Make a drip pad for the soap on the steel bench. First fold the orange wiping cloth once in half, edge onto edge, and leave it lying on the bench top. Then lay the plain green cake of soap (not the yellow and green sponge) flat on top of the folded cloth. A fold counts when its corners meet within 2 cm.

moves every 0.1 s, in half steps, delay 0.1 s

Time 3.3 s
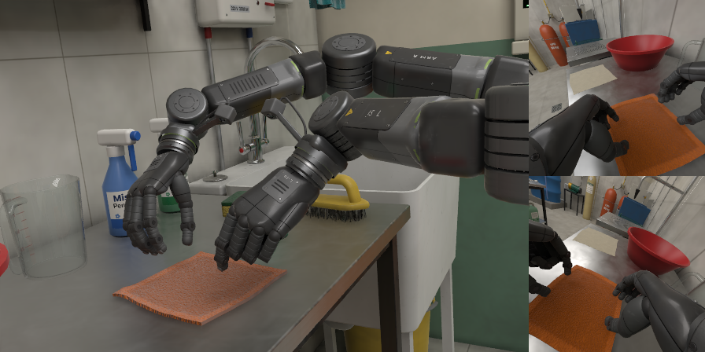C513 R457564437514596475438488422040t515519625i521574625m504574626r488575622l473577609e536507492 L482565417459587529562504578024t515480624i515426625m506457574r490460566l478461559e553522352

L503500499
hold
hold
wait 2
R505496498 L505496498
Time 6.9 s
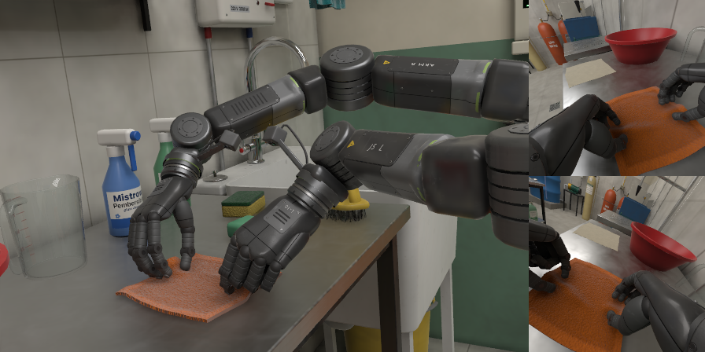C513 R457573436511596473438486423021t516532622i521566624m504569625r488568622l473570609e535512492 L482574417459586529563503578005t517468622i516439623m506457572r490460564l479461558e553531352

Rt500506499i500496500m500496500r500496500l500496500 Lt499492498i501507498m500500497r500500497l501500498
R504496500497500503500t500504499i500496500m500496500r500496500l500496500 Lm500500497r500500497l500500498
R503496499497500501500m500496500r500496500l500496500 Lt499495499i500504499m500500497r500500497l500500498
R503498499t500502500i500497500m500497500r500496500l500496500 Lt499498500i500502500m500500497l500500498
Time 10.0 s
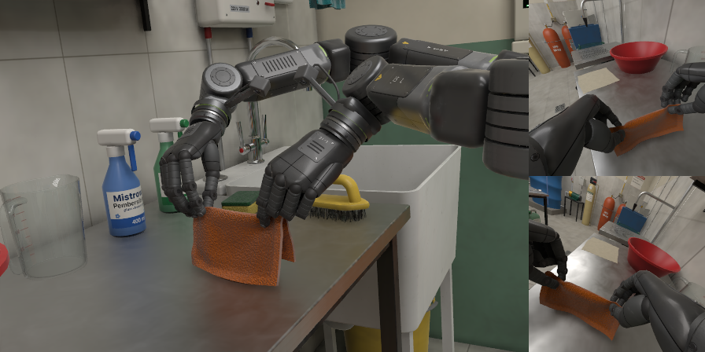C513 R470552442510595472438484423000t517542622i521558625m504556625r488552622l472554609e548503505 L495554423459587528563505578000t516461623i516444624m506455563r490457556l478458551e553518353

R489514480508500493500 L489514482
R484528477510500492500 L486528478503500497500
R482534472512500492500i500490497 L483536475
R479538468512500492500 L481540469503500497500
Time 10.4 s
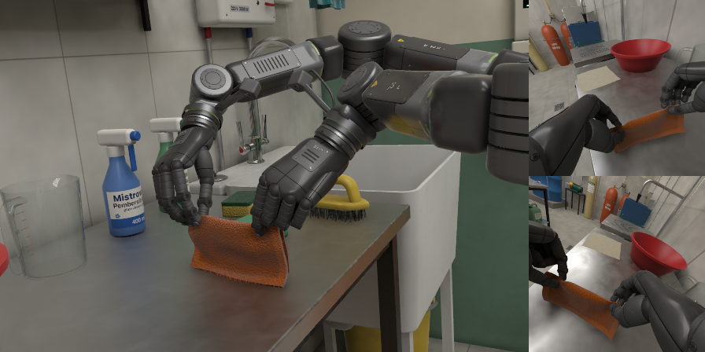C513 R467556439515596477438492422000t517542622i521558625m504556625r488552622l472554609e544501501 L492557419460587530563502578000t516461623i516444624m506455563r490457556l478458551e553519351

R476538465513500491500m501496499 L478540466503500497500
R473538463514500489500t500511496e454520437 L476538465503500497500
R474534462514500489500e456526434 L475534464503500497500
R475532462513500491500r500499500l500499500e457532434 L475532464503500497500
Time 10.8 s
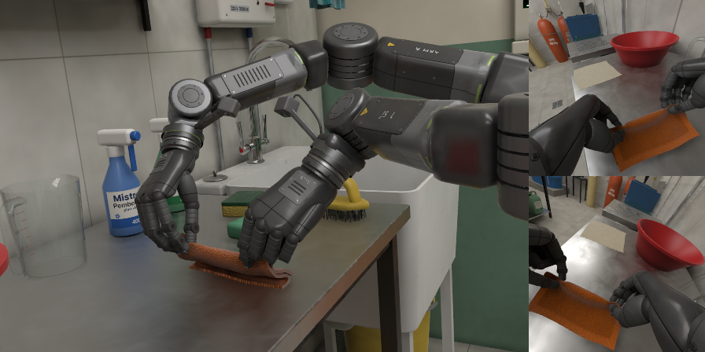C513 R462564432522596486438503422000t517542623i522557625m504556625r488552622l472554609e536503489 L487566413462587531563499578000t516461623i516444624m506455563r490457556l478458551e552524345

R477526463510500492500t500512495m500496498e463532437 L476526465
R477516468506500496500 L477516468502500501500
R487514476505500498500 L485512475
hold
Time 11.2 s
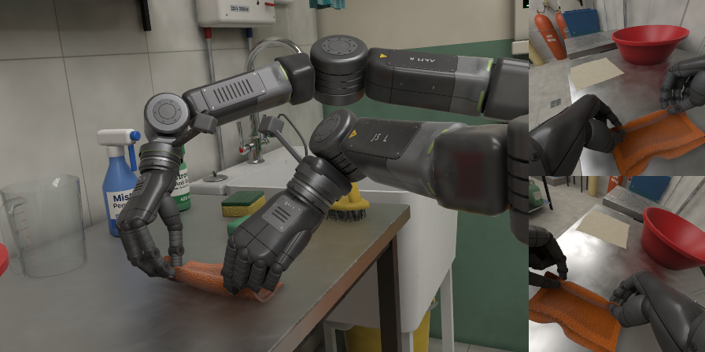C513 R457570426527596492438512422000t517542623i522557625m504555625r488551622l472553609e529508478 L482571407462587533563498578000t516461623i516444624m506455563r490457556l478458551e552527341

R500496496
L504498500
hold
hold
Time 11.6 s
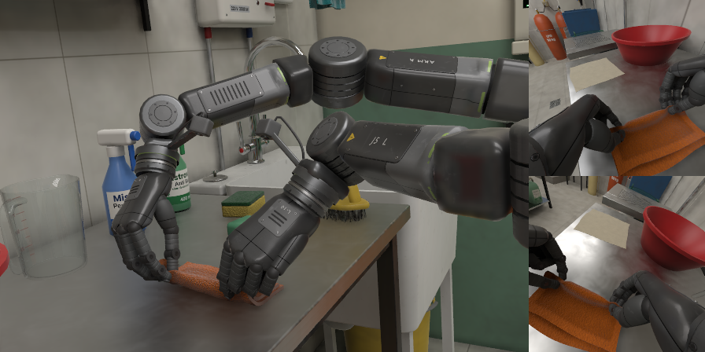C513 R456570425527596493438512422000t517542623i522557625m504555625r488551622l472553609e528509475 L481571406462587533563498578000t516461623i516444624m506455563r490457556l478458551e552528340

hold
Rt500509496i499493497m500498498r500502500l500502500 Lt500489496i502511496m500500501r500500501
Rt499498500i499501499m500505500r500508500l499507501 L501496498t500500499i501501499m500500502r501502503l501501503
Rt498485501i499511500m500512500r500519501l500513501 Lt499512501i499489501m500500506r500501505l501503505
Rt498481502i500513500m500512500r500515500l500515500 Lt499516501i499485501m500501506r500502505l500502504
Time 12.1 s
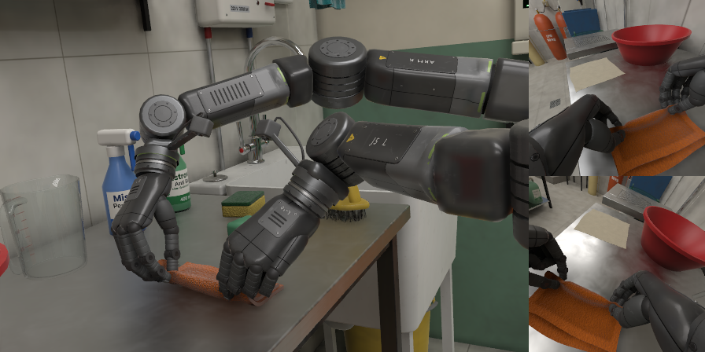C513 R456570425527596493438512422002t517541622i521559625m504558624r488556622l472557610e528509475 L481571406462587533563498578000t516462623i517443624m507455564r490458558l478459553e552528340

Rt499482502i500513501m500512501r500509499 L503498497t499516501i498485501m500501505r500501504
Rt500491501i500506501r500506499l501507499 Lt500508500i499493500m500500503r500500502l500500502
Rt500497500i500502500r500504500l500505500 Lt500503500m500500502r500500502
R502498496m500501500l500504500 Lm500500502r500500502
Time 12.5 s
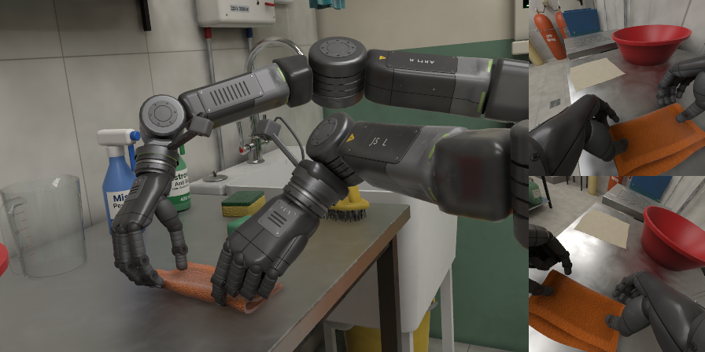C513 R456570425527596493438512422035t515522625i521572626m504571625r488570621l473571609e528509475 L481571406462587533563498578021t515478624i515428625m507456570r490459562l478461556e552528339

Lm500500502r500500502l501500502
R503498497 Lm500500502r500500502
L501498498m500500502r500500502
R501496498 Ll500500501
R500496496 L500496496m500500502
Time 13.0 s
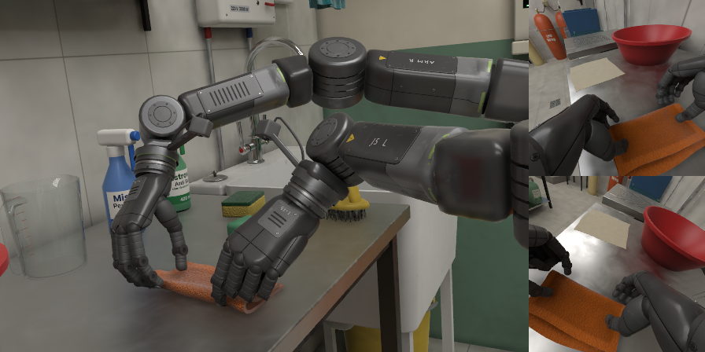C513 R456570425527596493438512422034t515522624i521572625m504572625r488572622l472574609e528509475 L481571406462587533563498578021t515478624i515428625m507456573r490459565l479461559e552528339

R499494493 L499494493
R499490493 L495490491
R497484492 L497484492
R498474490e493512490 L497474492
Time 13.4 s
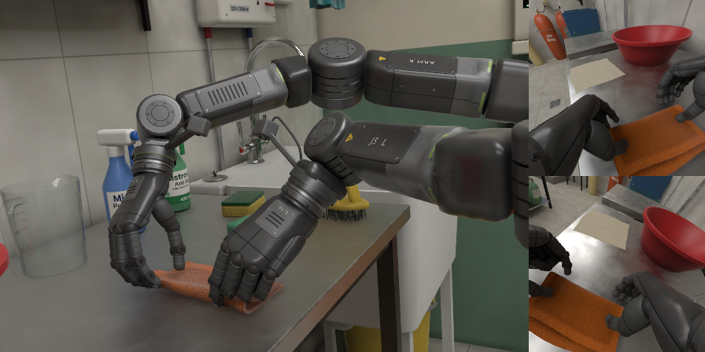C513 R455569424527596493438512422034t515522624i521572625m504572625r488572622l472574609e527509473 L480571405462587533563498578021t515478624i515428625m507456574r490459566l478461559e552528339

R498462490e495510491 L498462490
R504454500t500494500i500505500m500506500r500506500l500506500e501500503 L500450487499502497500
R513450515501502503500t500489500i500511500m500511500r500512500l500511500 L504444482495508496500
R526450534501502507500t500484500i500516500m500515500r500516500l500516499 L512438473492514494500
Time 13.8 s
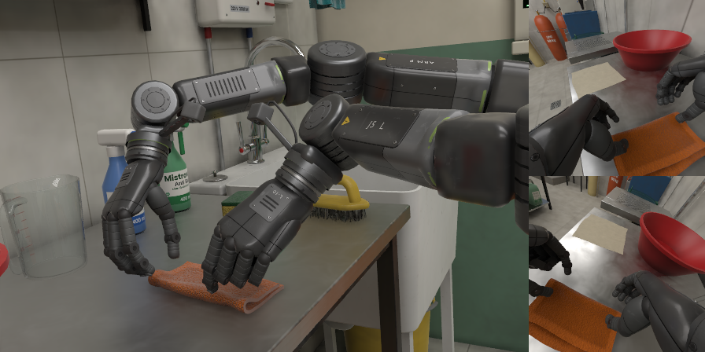C513 R454563423527596493438512422036t515521624i521572625m504573625r488573622l472575609e527509473 L479564403463587533563497578021t515478624i515428625m507456575r490459566l478461559e552524338

R540458556502502510500t500484500i500516500m500516500r500515500l500515498 L524430462490516493500
R550468569504502511500r500511500 L536430455488516492500
R554476573504502511500 L542436451488514492500
R554484573504502511500 L546442446490514493500
